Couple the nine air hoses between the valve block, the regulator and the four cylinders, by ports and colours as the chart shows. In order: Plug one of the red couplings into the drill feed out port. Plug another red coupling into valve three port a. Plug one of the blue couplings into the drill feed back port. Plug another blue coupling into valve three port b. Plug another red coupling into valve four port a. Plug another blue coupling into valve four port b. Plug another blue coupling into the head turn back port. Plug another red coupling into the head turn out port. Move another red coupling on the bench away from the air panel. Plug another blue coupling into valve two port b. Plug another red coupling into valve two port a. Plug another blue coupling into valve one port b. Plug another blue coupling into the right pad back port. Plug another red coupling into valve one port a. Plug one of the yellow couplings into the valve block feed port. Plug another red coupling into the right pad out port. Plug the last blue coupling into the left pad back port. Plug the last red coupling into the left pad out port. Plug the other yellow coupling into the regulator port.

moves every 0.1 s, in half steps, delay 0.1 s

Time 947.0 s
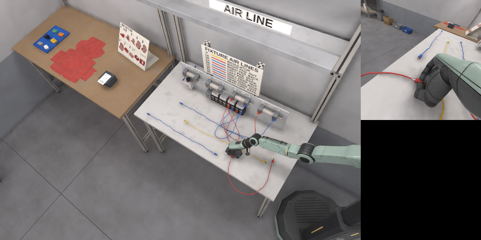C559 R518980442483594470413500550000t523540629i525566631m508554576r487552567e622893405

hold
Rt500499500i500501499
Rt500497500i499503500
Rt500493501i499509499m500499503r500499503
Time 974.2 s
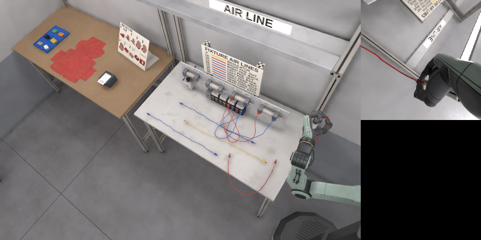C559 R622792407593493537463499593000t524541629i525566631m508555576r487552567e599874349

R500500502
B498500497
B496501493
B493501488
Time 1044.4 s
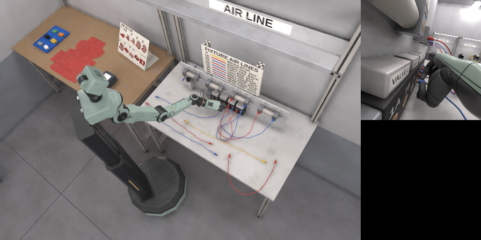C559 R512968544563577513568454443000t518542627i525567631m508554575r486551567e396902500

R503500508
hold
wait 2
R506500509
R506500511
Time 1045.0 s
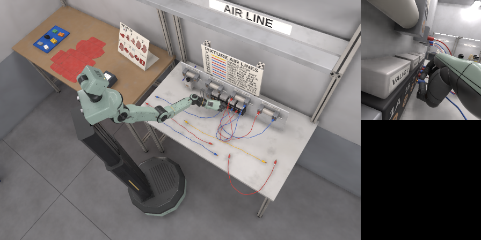C559 R512968544563577513568454443000t518542627i525567631m508554575r486551567e396902500

R506500513
R509500515
R509500517
R511498518
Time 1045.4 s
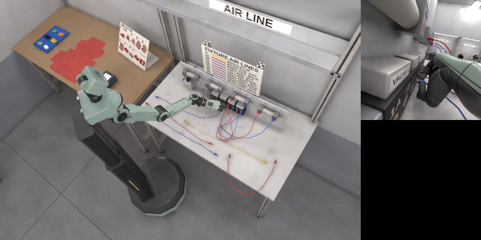C559 R512968544563577513568453443000t518543627i525567631m508554575r486551567e397901500

hold
R514498520
R514498522
R514498524
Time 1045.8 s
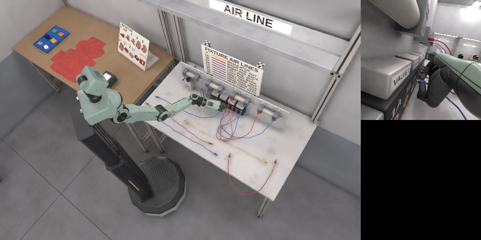C559 R512968545563577513568454443000t517543627i525567631m508554575r486551567e397901501

R516498524
R517498526
R519498525
R519500527
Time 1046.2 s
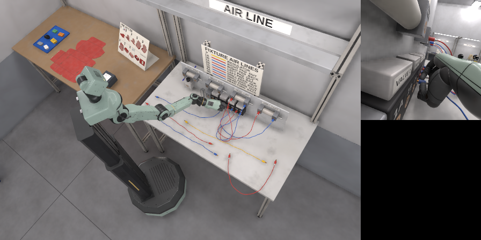C559 R513968545563577513568453443000t516543626i525567631m508554575r486551567e399899502

R519500527
R519498529
R519498529
R521498529
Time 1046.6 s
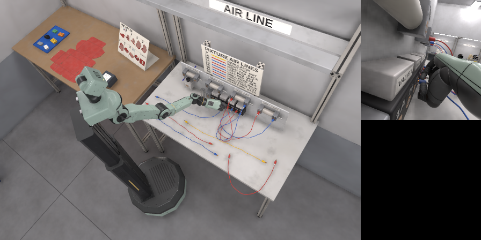C559 R513968546563576513568453443000t516543626i525567630m508554575r486551567e400897504

R505508505500500500500
hold
hold
R506504509
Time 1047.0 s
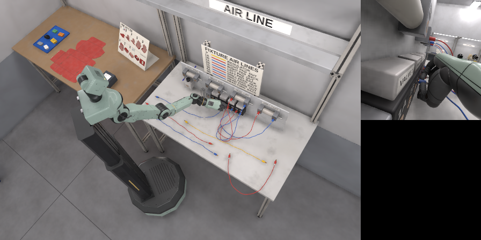C559 R513968546564576513567453443000t517543626i525568631m508554575r486551567e399899503

hold
hold
R507504507
R503504504
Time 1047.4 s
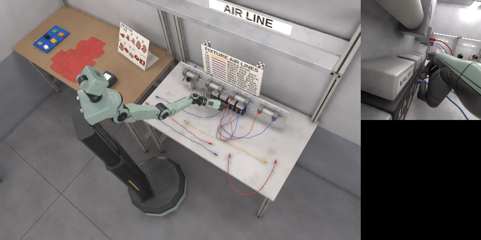C559 R513968546564576513567453443000t517543626i525567631m508554575r486551567e399899503

R500504502
R498506498
R495506495
hold
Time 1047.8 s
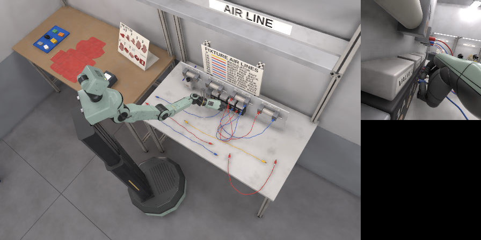C559 R513968546563576513568453443000t518543627i525567631m508554575r486551567e397900501

hold
hold
R500500500
hold
hold
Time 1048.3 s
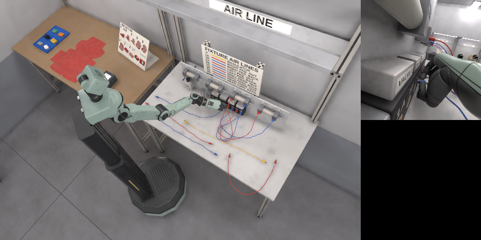C559 R513968545563576512568453443000t518543627i525567631m508554575r486551567e397900501

hold
R500502498t505514493i503485491
R499504496t501502499i501497499
R497506494t500499500i501500500
Ri500501500
Rt500499500
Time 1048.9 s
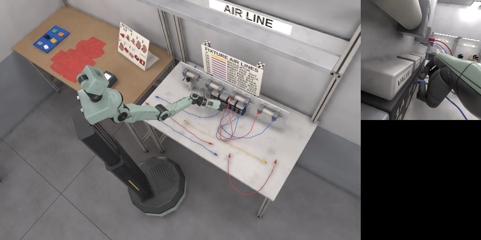C559 R512968545563576513568453443001t518541627i525569631m508554575r486551567e397901501

Rt500499500i500501500
Rt500496500i500504500
Rt502491502i499510499m500499506r500498505
Rt503490502i498511499m500499507r501497508
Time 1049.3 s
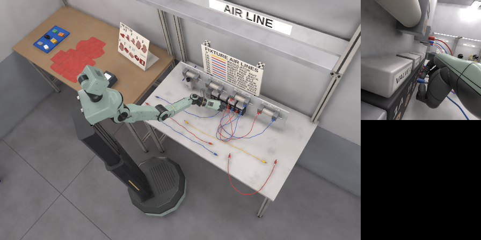C559 R512969545563576513568453443008t518537628i524574631m508554577r486551568e397901501

Rt503496501i498505499m500500507r501498509
Rt502501500i499500500m500500507r500499507
Rt501503500i500498500m500500506r500500505
Rt501502500m500499505
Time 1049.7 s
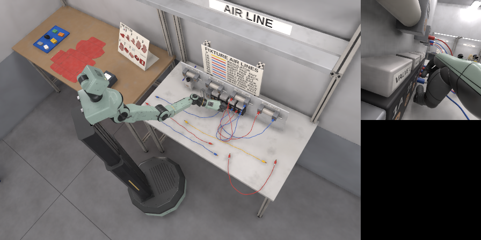C559 R512969545563576513568453443014t521533629i523579630m508553586r486548578e397901501

hold
Rm500500502
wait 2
R492490499
R483480497
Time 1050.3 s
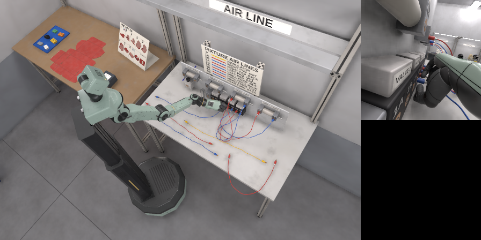C559 R512968545563576513568453443012t522535629i523578630m508553590r487549579e396902500

R474470488502508502500
R466462479505516503500
R463458472509522503500
R459456464509526503500
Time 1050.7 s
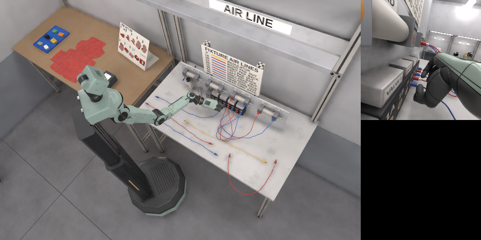C559 R505960541563577509562457434012t522535629i523578630m508553590r487549579e388908495

R458450458509530505500
R460448456511530504500
R460446456511530504500
R460450454509530505500
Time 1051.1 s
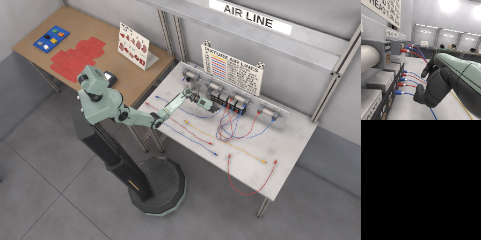C559 R495949531562579502547465419012t522535629i523578630m508553590r487549579e382912491

R461458452509530505500
R463470450509530505500
R467484447509532505500
R470496442511532504500
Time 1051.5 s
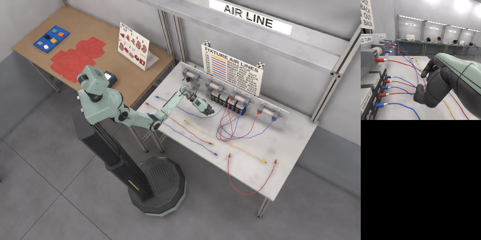C559 R487942520559581495529473408012t522535629i523578630m508553590r487549579e380913489

R476500433511530504500
R485500423509530505500
R492502420509530505500
R496504417509530505500
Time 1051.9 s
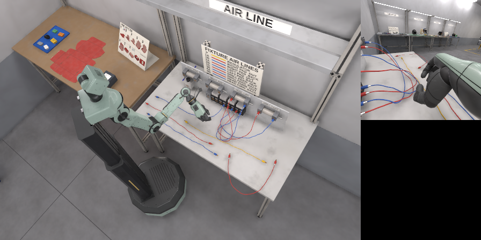C559 R482942504555583490509482402012t522535629i523578630m508553590r487549579e380914484

R497504421509530505500
R496506428509530505500
R493514434511530504500
R491522439511530506500
